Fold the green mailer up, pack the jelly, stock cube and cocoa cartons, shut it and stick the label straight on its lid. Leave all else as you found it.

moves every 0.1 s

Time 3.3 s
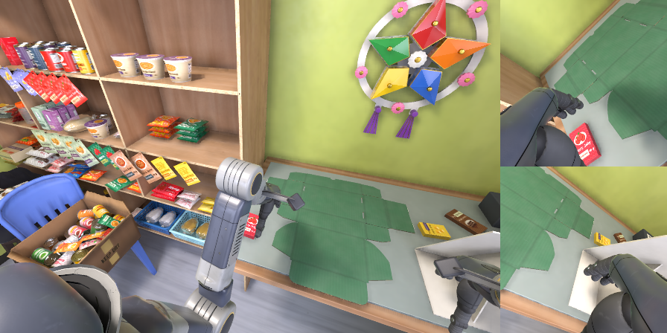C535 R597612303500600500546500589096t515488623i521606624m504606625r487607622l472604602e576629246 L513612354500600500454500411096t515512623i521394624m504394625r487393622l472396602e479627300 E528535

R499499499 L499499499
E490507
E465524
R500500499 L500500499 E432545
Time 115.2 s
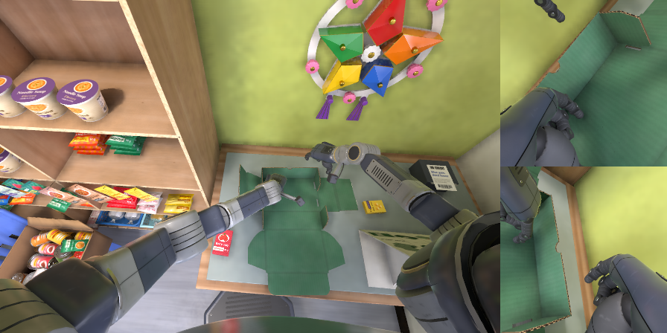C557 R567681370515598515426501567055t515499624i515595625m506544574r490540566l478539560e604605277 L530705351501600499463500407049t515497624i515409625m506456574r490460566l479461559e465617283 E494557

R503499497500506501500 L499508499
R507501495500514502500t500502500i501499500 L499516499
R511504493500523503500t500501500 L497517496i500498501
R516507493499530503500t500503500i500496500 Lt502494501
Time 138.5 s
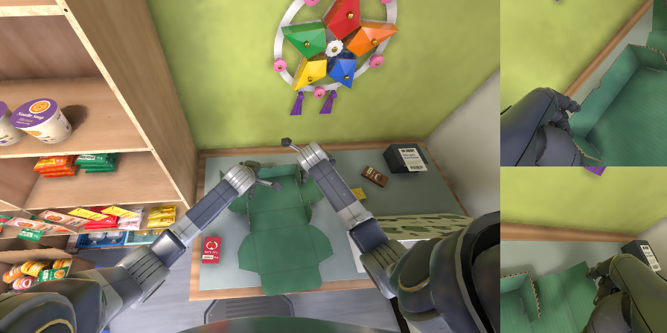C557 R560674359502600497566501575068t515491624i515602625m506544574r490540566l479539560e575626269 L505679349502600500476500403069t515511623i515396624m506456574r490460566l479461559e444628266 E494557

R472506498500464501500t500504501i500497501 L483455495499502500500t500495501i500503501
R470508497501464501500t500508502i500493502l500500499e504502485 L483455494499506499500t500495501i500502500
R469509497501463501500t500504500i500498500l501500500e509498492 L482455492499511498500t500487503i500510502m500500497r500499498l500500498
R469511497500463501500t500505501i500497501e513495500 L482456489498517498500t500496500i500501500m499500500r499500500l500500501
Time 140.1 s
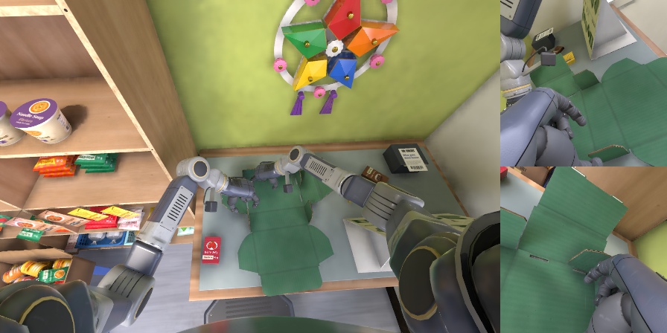C557 R515699356500600500401500517049t515504624i515592626m506544574r490540566l479539560e577612296 L498673320510598481403505478029t515484624i515423625m506456575r490460566l479461560e438629257 E494557

R497516499501487500500t501500500i500498500m500500501r499500500l500500499 L510535488500509498500t501486498i502515498m500500497r500500497l500500498
R499517499501492500500t500496500m500500501r500500501l500499500 L506530492500506499500t500498500i500503500m500500499r499500500l499500500
R500515498501495500500r500500501l500500501 L504527494500503500500i499496500m500500501l500500501
R500513498501496500500 L501524497500501500500t499503501i499498501r500500501l500500501
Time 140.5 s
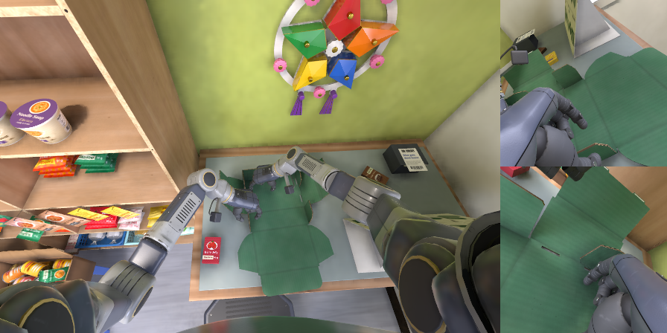C557 R513706357499600501400499505050t516502624i515591626m506544574r490540566l479539559e567612300 L501687318509598480401506486023t515480624i515427625m506456574r490460566l479461560e438629259 E494557

R502514498 L500521499t500495499i500506499m500500499r500500499l501500499
R503516497 L499518501t500495500i500504500m499500500r501500500l501500500
Rt497502500 L500512502t500495500i500504500m500500501r500500501
Rt496503500 L500506503t499491501i500509501m500500501r500500501l500500501
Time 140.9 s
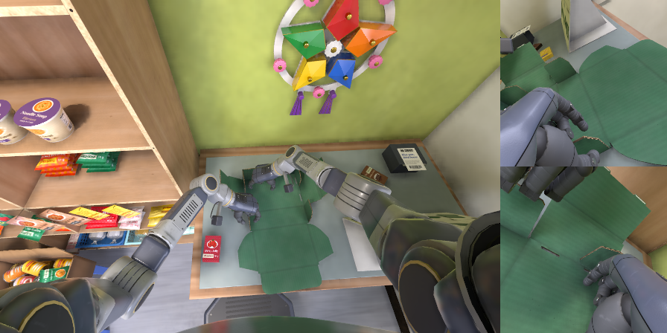C557 R513706360499600501400499504051t518500624i515589625m506544574r490540566l478539560e563611305 L501693319509598480401507486015t515474624i515433625m506457574r490460566l479461559e438629263 E494557

R505517496t496504500i500503500 L500503503t500490500i501510500
Rt495505501 Lt500496500i500505500
Rt494506501i499504500 Lt500496500i500506500
Lt500497500
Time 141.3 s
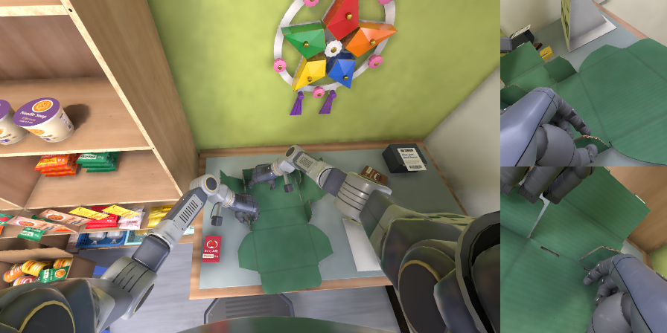C557 R513706360499600501400499504051t518500624i515589625m506544574r490540566l478539560e563611305 L501694319509598480401507486002t515466624i516442626m506456574r490460566l479461560e438629263 E494557

Rt493506501i499504500 Lt500496500i501506500
Rt493507500 L500501503t500495500i501506499
Ri499505499 Lt500495500
Rt492508500 Lt500497500i500502500
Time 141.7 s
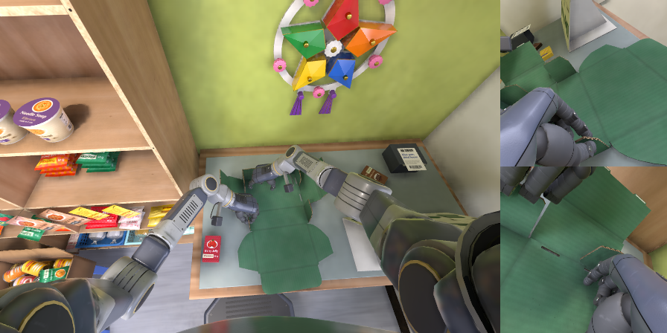C557 R513706359499600501400499504051t517501624i515590625m506544574r490540566l478539560e563611305 L501694319509598480401507486000t515462625i516447626m506456574r490460566l479461560e438629263 E494557

Lt501488495i502512495m500500499r500500499l500500499
Ri499505500 Lt503477490i505525488m500500497r500500497l500500497
Rt491508500 Lt504469484i507532481l501500497
Rt491509500 L499498506m500500497r500500497
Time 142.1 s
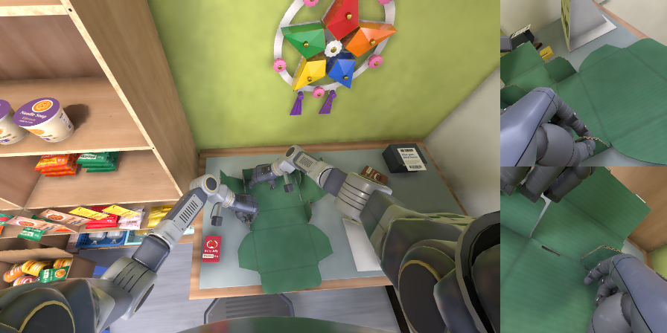C557 R513706359499600501400499504051t517501624i515591625m506544574r490540566l478539560e563611305 L501694319509598480401507486000t515461624i517449625m506456571r490460563l479461557e438629263 E494557

L498495511t504469484i507531482m500500497r500500497l501499497
Rt491509500 L498492516m500500497r500500497
Rt491509500i500504500 L497492520m500500497r500500497l500500498
Rt490509500 L497494523m500500497r500500497l500500498
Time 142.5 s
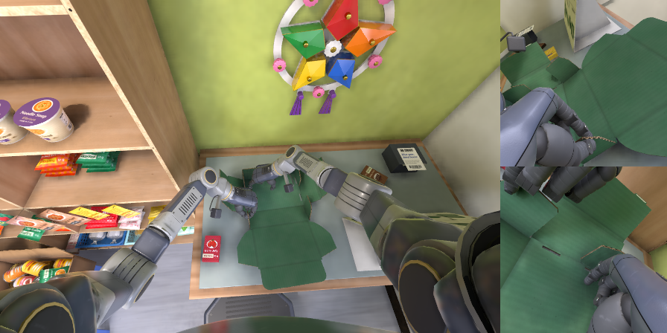C557 R513706360500600501400500505050t516502624i514591625m506544574r490540566l478539560e563611305 L500691324510597480401507486000t516460624i517449625m506456568r490460560l479460554e437627267 E494557

L496496525
L495499526m500500497r500499498l500499498
L496502527
Rt491508501i502502501 L496507526
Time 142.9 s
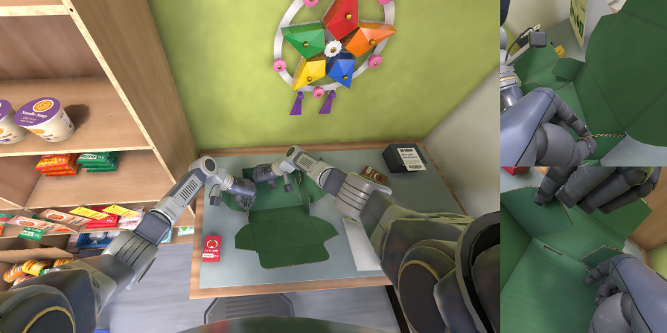C557 R513706360500600501400500505050t514503624i513593625m506544574r490540566l478539560e563611305 L499689333510597479401507486000t517460624i517449625m506456564r490459558l479459552e438624276 E494557

Ri503502501 L495511523t501469484m500499498r499499499l500499499
R503513496t492504501i503505500 L496513516
R503507496t493504500 L497512509
R503498497499501500500t494500500i503507499 Lt502470484r500499499
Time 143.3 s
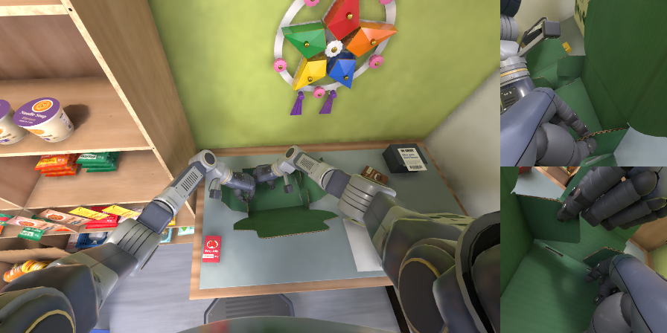C557 R514706358501600501400501505051t512504625i515597625m506544574r490540566l478539560e565611303 L499689337511597480401508486000t517460624i517449625m506455563r490458557l478458551e439621280 E494557

R503488499499504501500t496498500e524500493
R503478499500506502500t502495500i501501500e528497493
R506475497501506502500t506495500i499497501
R513472496501506502500i498496500
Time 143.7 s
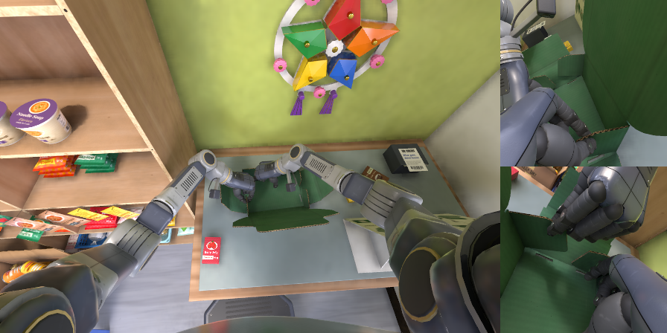C557 R516697356499600501401499514056t513500625i516598626m506544574r490540566l478539560e576611298 L498689337510597480401507485000t517460623i517449625m506455563r490458556l478458551e439621278 E494557

R522467497500508501500
R531464498500510502500t501501500i499497501
R536464498501510502500t501511501i500488502m500500498r500500498l501500498e538492476
R539467498501511502500t501498500i500498500m500500499r500500499l501500500e535491474
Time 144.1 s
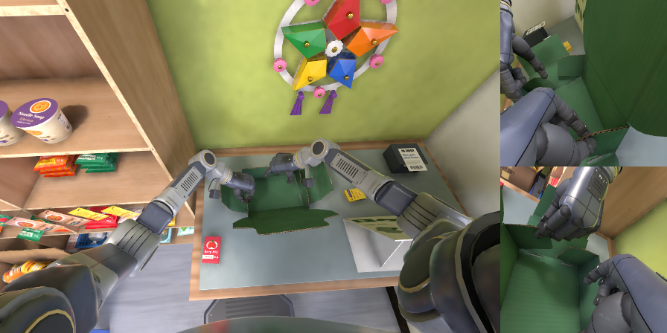C557 R530681356497600503404496529047t515504626i515589627m506544573r490540565l479539559e593609288 L498689337510597480401508485000t517460623i517449625m506455563r490458556l478458551e439621279 E494557

R543471497501512503500t501506501i501491500m500500499r500500499l500500499e530493471
R546475497501513503500t500496499i500505499m500500501r500500501l500500501e525495468 L498511500
R548481497501514503500t500507500i500495500m500499500r500501500l500500499e520497468 L497513505
R550488497501514503500t500496499i500505499m500500501r500500501l500500501 L496515509
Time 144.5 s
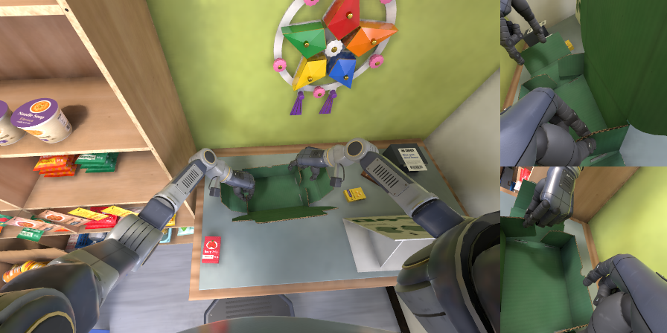C557 R548672355493600506411491545047t515504625i515589626m506543574r490540565l479539559e605606274 L498690339510597480401508485000t517460623i517449625m506455563r490458556l478458551e439620281 E494557

R551494497501514503500t500501500i500497500 L496517510
R551500497501514503500t500510500i500489500m500500497r500500498l500500498 L496516506
R551506497501515502500t500498500i500499500m500500501r499500500l501500500e502503475
R550510496501515502500t500505500i500496500m500500499r500500499l501500499e500503480
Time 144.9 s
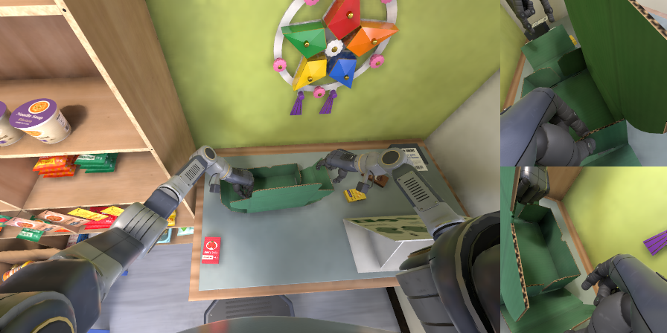C557 R573672354490599510426486566042t515507626i515584626m506543573r490540565l479539558e607608260 L497693343510597480401507485000t516459623i517449625m506455563r490458556l478458551e442617286 E494557

R547514495502514503500t500494499i500509499m500500502r500500501l500500502e496506485
R538514496502512502500r500500501l500500501
R527512498501509501500 L498508494
R515508499500505501500
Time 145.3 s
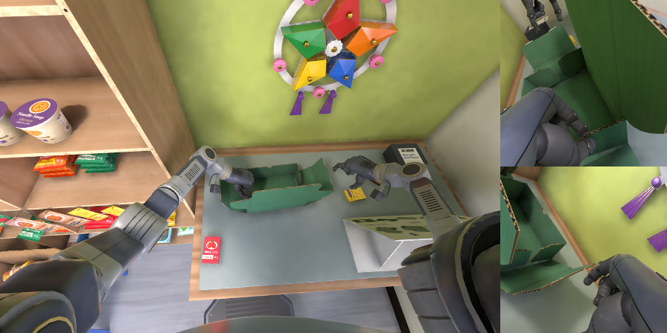C557 R589678353489598514438482577049t515503625i515590625m506543574r490540566l479539559e605611255 L497693343510598480401507485000t516459623i517448625m506455563r490458556l478458551e442617286 E494557

R505504499500502500500
hold
hold
hold
hold
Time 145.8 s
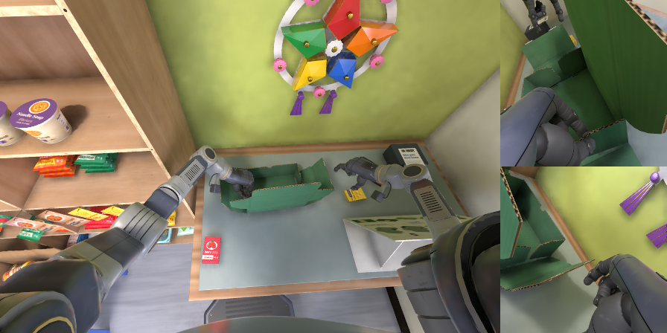C557 R589678353489598514439482577049t515503625i515591625m506543574r490540566l479539559e604611254 L497693343510598480401507485000t516459623i517448625m506455563r490458556l478458551e442617286 E494557

hold
R499498498
R498497497
hold
hold
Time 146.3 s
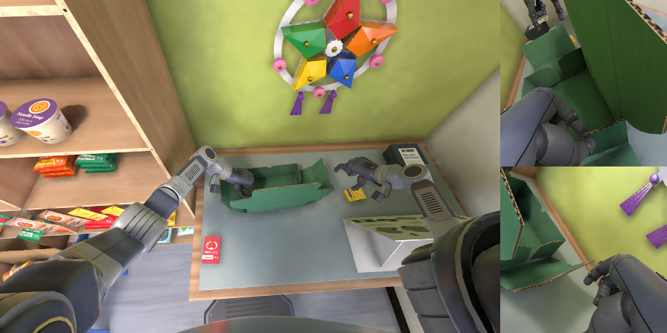C557 R589678352489598514439482577049t515503625i515591625m506543574r490540566l479539559e604611253 L497693343510598480401507485000t516459623i517448625m506455563r490458556l478458551e442617286 E494557

hold
R499493500497498501500
R499490501494496503500
R499503502493496503500
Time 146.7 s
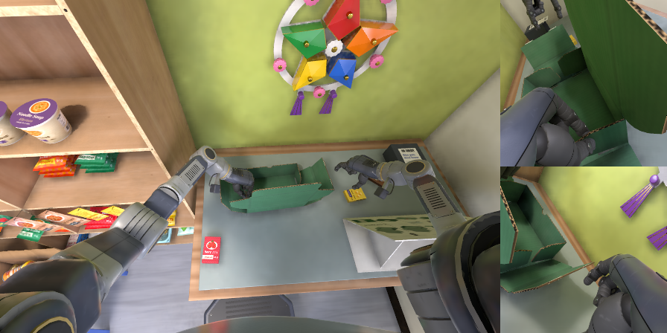C557 R589675353487599509437484576049t515503625i515591625m506543574r490540566l479539559e606609256 L497693343510598480401507485000t516459623i517448625m506455563r490458556l478458551e442617286 E494557

R497518501493497502500 Lt505470485r500499499
R491524500495498502500
R486522498497498502500
R486513498499497504500
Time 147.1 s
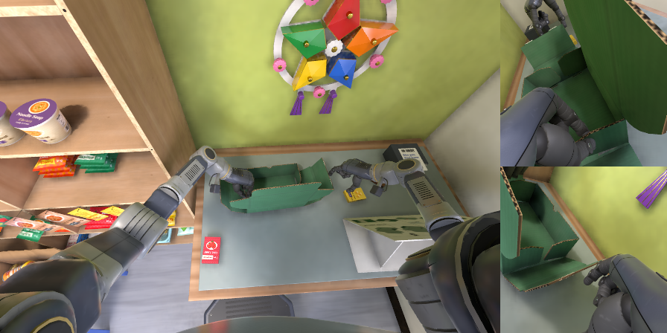C557 R586685352483599500434488575049t515503625i515591625m506543574r490540566l479539559e604610264 L497693343510598480401507485000t516459623i517449625m506455563r490457556l478458551e442617286 E494557

R489505499499494507500
R488501499499491509500
R485498501500488508500
R480494501503486503500e499494518
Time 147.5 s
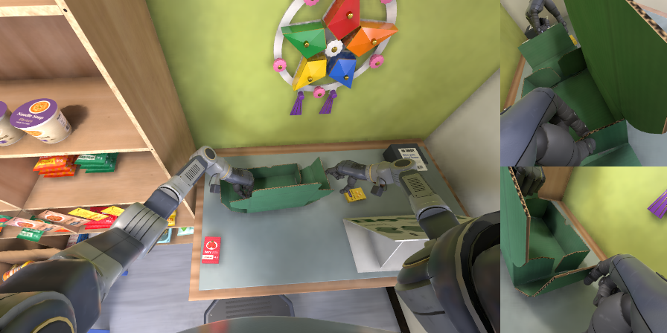C557 R580686353472596496427481566049t515503625i515591625m506543574r490540566l479539559e601610272 L497693343510598480401507485000t516460623i517449625m506455563r490457556l478458551e442617286 E494557

R477489501505484497500 L498508494
R476489500507484494500 L497512495
R475492500508484495500i500499500 L497516497
R474496500507484497500 L497518497
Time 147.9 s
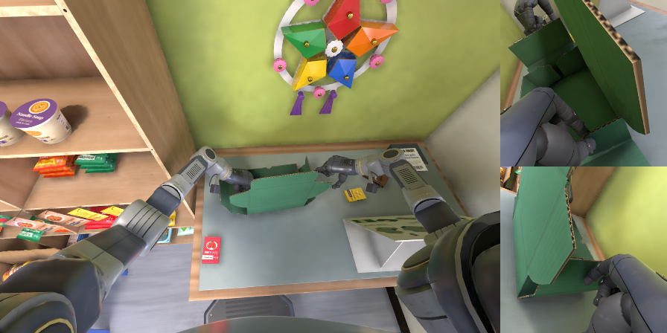C557 R570682354478598500412480544049t515503625i515590625m506543574r490540566l479539559e601609275 L497696344510597480401507485000t517460623i517449625m506455563r490457556l478458551e444615288 E494557

R474499501506483498500i500499500 L498515500
R475502503506483499500t500501500 L497515499t502470485
R477503505505484500500t500499500
R483503505502487500500t500501500
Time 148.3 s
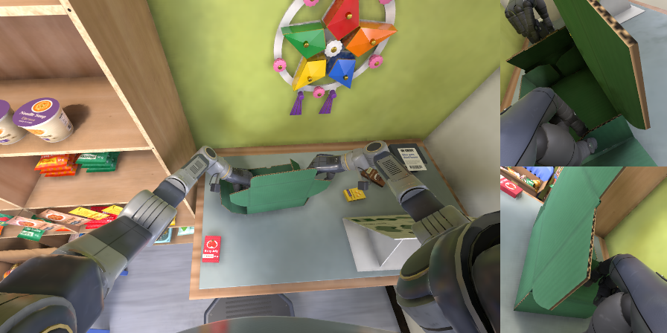C557 R560682356479598504404479519047t515503625i515587625m506543574r490540566l479539559e598609284 L497696346511597480401508486000t519460623i517449625m506455563r490457556l478458551e447612293 E494557

R489503504501491500500
Ri501503500
R498501501499499500500t500502500
R498502501499497500500t500501500i501504500
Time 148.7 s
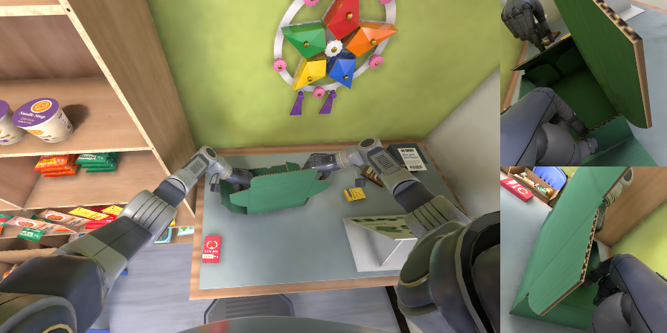C557 R557683356479598502403479511046t515504625i515587625m506543574r490540566l479539559e596608288 L497696346511597480401508486000t519460623i517449625m506455563r490457556l478458551e447613293 E494557

R496504502499495499500t500502500i500502500
R494506503497494498500t500503500i500496500m500500499
R493507504495493497500t500508500i500490500m500500497r500500497l500500498
R495507504496494496500t500514500i501485500l501500497
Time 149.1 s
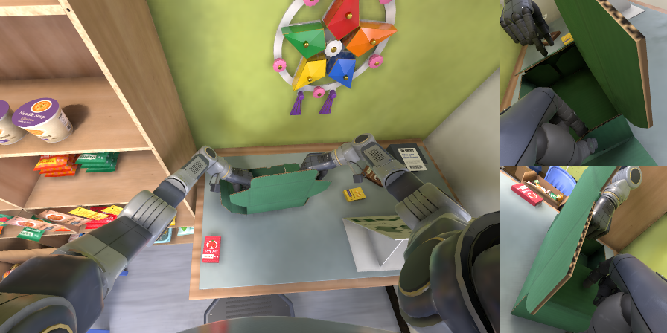C557 R555684357481598497402481502041t515508625i515584625m506543573r490540565l479539559e591606295 L497696346511597480401508486000t519460623i517449625m506455563r490457556l478458551e447613293 E494557

R497507503497495497500t500498500i500503500m500500501r500500501l500500501
Rt500494500i500509500r500500502l500500502
Ri500512500
Ri500509500
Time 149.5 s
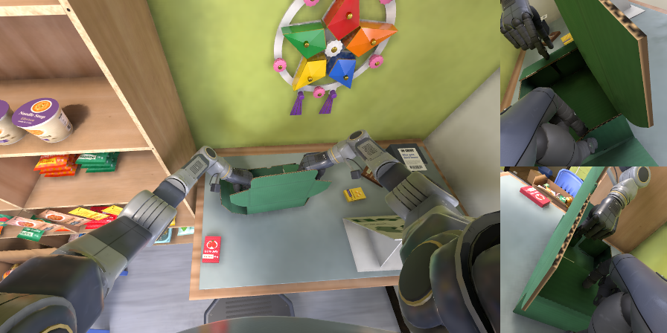C557 R554685357483598493402483498042t515507625i515586626m506543574r490540566l478539559e588604299 L498696346511597480401508486000t519460623i517449625m506455563r490457556l478458551e447613293 E494557

Ri500506499
R499502501500500499500
R499502501501499498500t500507500i500494500m500500499
R499503500503498497500t501516499i501484500m500500497r500500497l501500497
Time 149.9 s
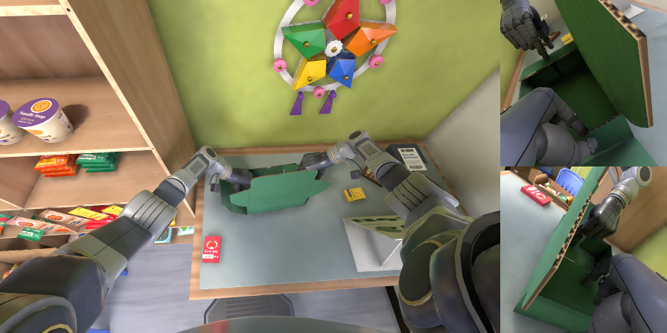C557 R554686357484598494401484498043t515508625i515590625m506543574r490540566l478539559e588604299 L497696346511597480401508486000t519460623i517449625m506455563r490457556l478458551e447613293 E494557

R498508500505497497500t501525496i502473498
R499513501506496498500t502526495i503470496m500500497r500500497
R500513502508496500500t499491501i499503500m500500503r500500502l500500502e500503497
R502513501509496501500t499489503i499504501r500500503l500500503e502504495
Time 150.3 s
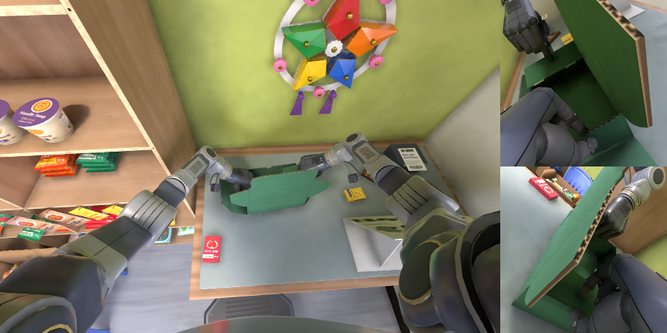C557 R554688358485599502402485491011t516530622i516568624m506543571r490540563l479539557e589605297 L498696346511597480401508486000t519460623i517449625m506455563r490457556l478458551e448613293 E494557

R501512501505497497500t498489502i498506501r500500502l500500502e499502499
R498512502500499493500t499503500i499497501r500500501l500500501
R495510502t500507500
R494509501501500499500t500510500i500501500
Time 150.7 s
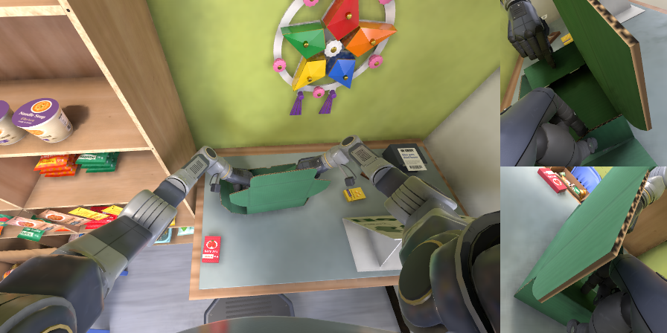C557 R552692358489599505401490487020t515523624i514574626m506543574r490540566l478539559e587606298 L498697346511597480401508486000t519460623i517449625m506455563r490457556l478458551e447612293 E494557

R496509500503500501500t500512500
R499508500503501501500t500501499i501494499
R500506500503501502500t501504498i502487499m500500498r500500499l501500499
R501505501m500500497r500501498l501500498
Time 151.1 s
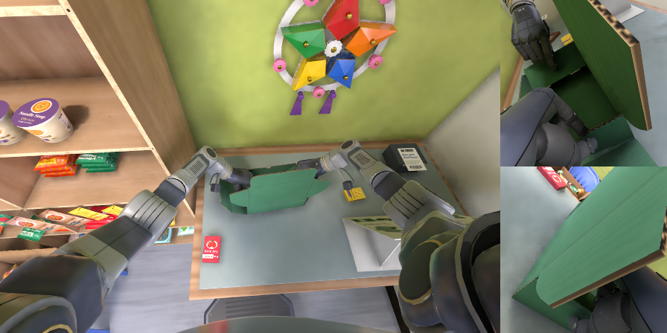C557 R551694358486599510402487487017t514527624i515574625m506543574r490540566l479539559e587608296 L498697346511597480401508486000t519460623i517449625m506455563r490457556l478458551e447612293 E494557

R502505501501500500500i501491499
R502504501r500501498
hold
hold
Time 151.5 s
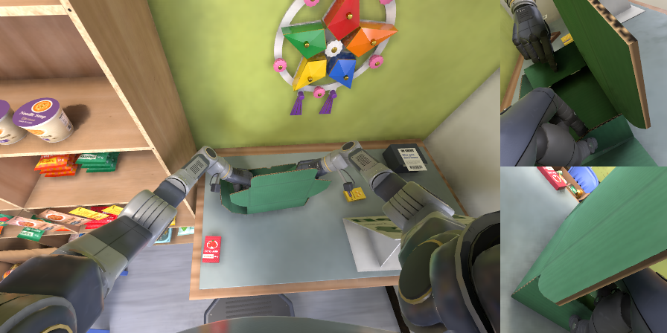C557 R551694358485598511402487487016t515527624i515573625m506543572r490541563l479539558e587608296 L498697346511597480401508486000t519460623i517449625m506455563r490457556l478458551e448612293 E494557

hold
R502504501
R502506501499500498500
R502509502498500496500
R503511502497500495500
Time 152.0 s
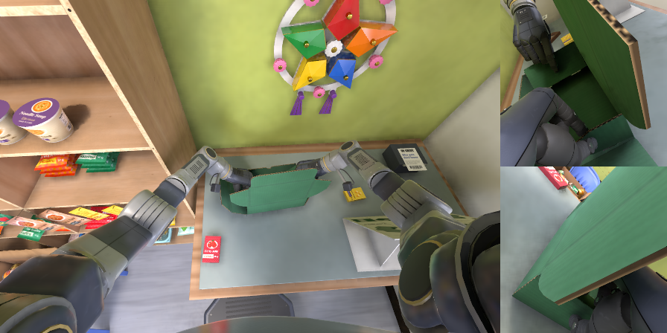C557 R551695358487599510402489487014t515528623i515572625m506543571r490541563l479539558e586608297 L498697346511597480401508486000t519460623i517449625m506455563r490457556l478458551e448612293 E494557

R503512502497500495500t501503500m500500499l500501499
R503512502497500495500
R504514502497501494500t501503500
R504516502497501493500
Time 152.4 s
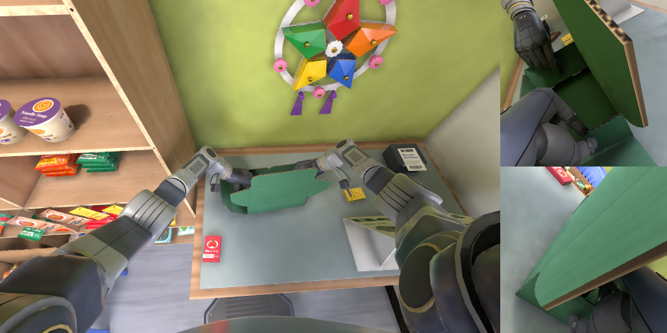C557 R551698359493600506401494487014t515528624i515568625m507545567r490541563l479540557e583607301 L498697346511597480401508486000t519460623i517449625m506455563r490457556l478458551e448612294 E494557

R506517501496500493500t500505499i501495500
R507518501495500493500i501494499m500499503
R507519501495501492500t500508498i501494499r500499501
R508519501495502493500t500509498i500493499m500499502l500500499
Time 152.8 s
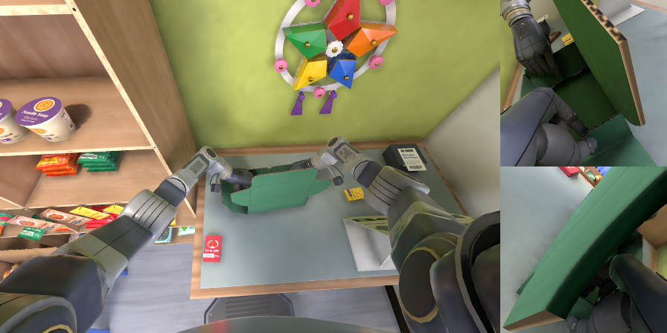C557 R551700360504600502401504486015t515526624i516567624m507545568r490542560l479540556e578606306 L498697347511597481401508486000t519460623i517449625m506455563r490457556l478458551e449612294 E494557

R510517500495502494500t501511497i501493498m500499501
R511514499t501513497i501492498r500499502
Rt501514496i501493498
Rt501515496i501493498m500499500l500500499
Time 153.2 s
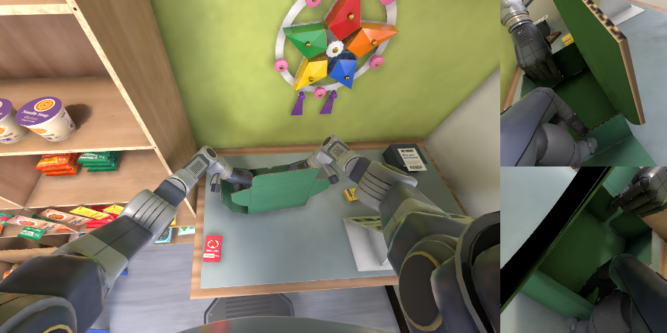C557 R551702360510600500401510486013t516526624i516562623m507545567r490544558l478540555e574605308 L499696347511597481401508486000t519460623i517449625m506455563r490457556l478458551e449612294 E494557

Rt501516496i501493498r500498502
Rt501517496i501492498
R502503504499500500500t501518495i501491498
Rt501519495i501490498m500499500l501500499
